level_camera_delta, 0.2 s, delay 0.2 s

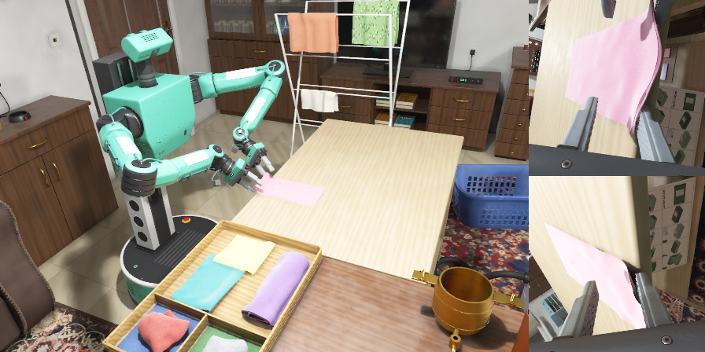R -89 856 1389, 77 63 -9, -58 76 30, 40. L -40 856 1485, 54 50 -68, -47 85 25, 40. Base. Camera 1668, -3 51 86, 100 7 0

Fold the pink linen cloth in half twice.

R499504501500500500481 L497505502500500500480 B500500500
